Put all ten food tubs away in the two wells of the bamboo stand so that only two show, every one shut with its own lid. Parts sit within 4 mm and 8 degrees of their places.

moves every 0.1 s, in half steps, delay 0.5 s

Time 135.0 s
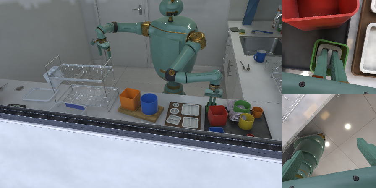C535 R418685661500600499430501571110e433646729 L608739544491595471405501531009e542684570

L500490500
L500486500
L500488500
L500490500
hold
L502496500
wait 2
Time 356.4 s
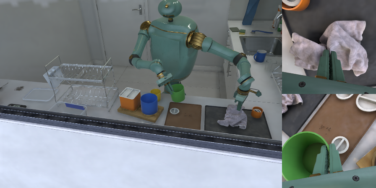C535 R543713556546574452418516445005e477686640 L645727523499600501439501421003e662674593

L498478501
L500486500e499502498
L500492500e497508499
hold
hold
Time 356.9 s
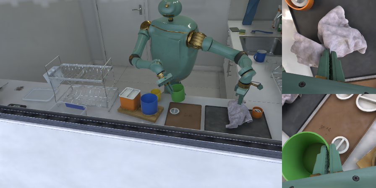C535 R543713556546574452418516445005e477686640 L644716523499600502439501421003e663671592

L501500502
hold
hold
hold
hold
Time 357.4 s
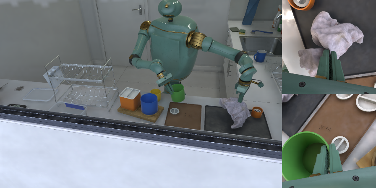C535 R543713556546574452418515445005e477686640 L644713523499600502439501421003e663671592

hold
hold
hold
L498502501500494500500
L496506501500488500500
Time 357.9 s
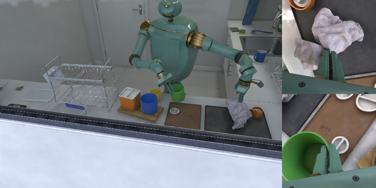C535 R543713556546574452418515445005e477686640 L644713523499600502439501421003e663671592

L496510501500480500500
L496514499500476500500
L496518499500478500500
L496522499498482501500
L497528499498490501500
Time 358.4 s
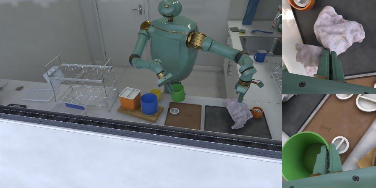C535 R543713556546574452418515445005e477686640 L644713523499600502441501419003e663671592

L500536500
L500540500
L502540499e489528504
L500540500e489530504
L500540500
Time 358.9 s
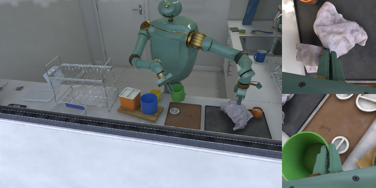C535 R543713556546574452418515445005e477686640 L643718523499600502456501410003e663671592

L500540500
L500538500
L500530500
L500524500
L500516500
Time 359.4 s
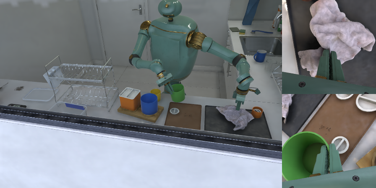C535 R543713556546574452418515445005e477686640 L643729523499600502457501410003e660678593

L503510501
hold
L500500500
hold
hold
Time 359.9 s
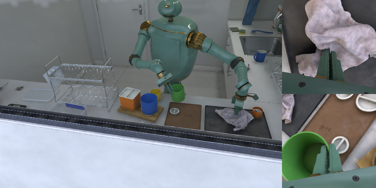C535 R543713556546574452418515445005e477686640 L643739523499600501457501410003e658682593

hold
L501500502500500500527
hold
hold
hold
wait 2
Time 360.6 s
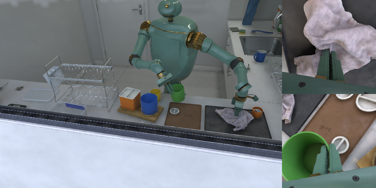C535 R543713556546574452418516445005e477686640 L643740522499600501457501410003e658683593

hold
L500486500500502500500
L500470500500506500500
L500456500500508500500
L500444500500512500500
L498442501500514500500e508478493
L494446500502516499500
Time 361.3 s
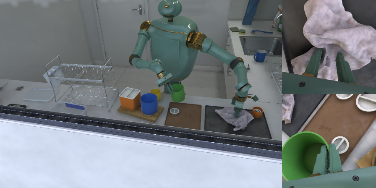C535 R543713556546574452418516445005e477686640 L643740523499600501457501410030e658683593

L487454498502522499500
L483462500500528500500
L480466499500532500500
L478468499500532500500
L481468501500530500500
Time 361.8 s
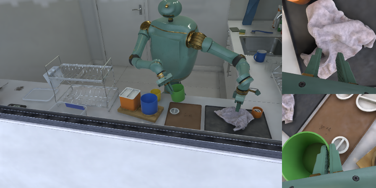C535 R543713556546574452418516445005e477686640 L643726522499600501447500415030e660677593

L485468501500526500500
L487472500500524500500
L489480500502520499500
L491486499502512499500
L496490499500508500500
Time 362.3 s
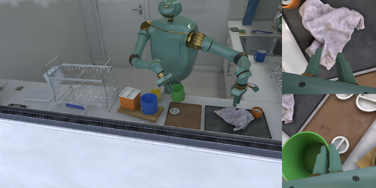C535 R543713556546574452418516445005e477686640 L638716522500600501426501433030e661672590

L498494501
hold
hold
hold
hold
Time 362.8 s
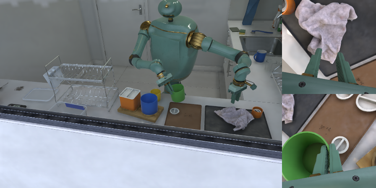C535 R543713556546574452418516445005e477686640 L635710521501600502415501448030e662669587

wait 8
R490494512499500503500
R477488523498502507500
R461482540499502509500
R453478551499502509500
R449476553498502511500
